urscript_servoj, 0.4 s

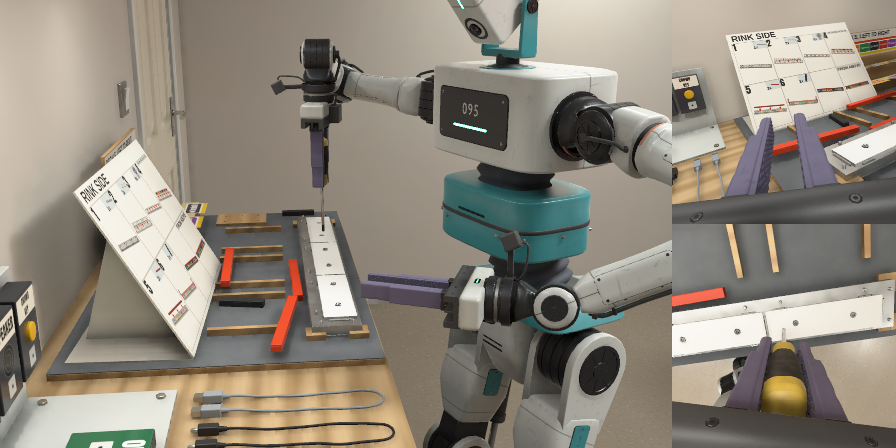R joints 96 75 -74 132 -73 106 98, 309 -299 167, 0 0 -100, -62 -79 0, 29. L joints -2 82 -34 119 -135 -27 17, 466 213 130, 69 -72 0, -72 -69 0, 24. Torso joints 399. Base. Camera 972 1128 531, -42 -86 -28, -90 44 -1
servoj([1.6823, 1.3112, -1.2830, 2.3017, -1.2748, 1.8462, 1.7020]) # right
rq_move(198) # right
servoj([-0.0289, 1.4371, -0.5917, 2.0830, -2.3529, -0.4704, 0.2895]) # left
rq_move(207) # left
set_torso([0.399])
set_base([0.000, 0.000, 0.0000])

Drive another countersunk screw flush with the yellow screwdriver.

servoj([1.6634, 1.2041, -1.2513, 2.2885, -1.2773, 1.8506, 1.1910]) # right
rq_move(218) # right
servoj([-0.0293, 1.4362, -0.5928, 2.0817, -2.3545, -0.4721, 0.2895]) # left
set_base([0.000, 0.000, 0.0005])
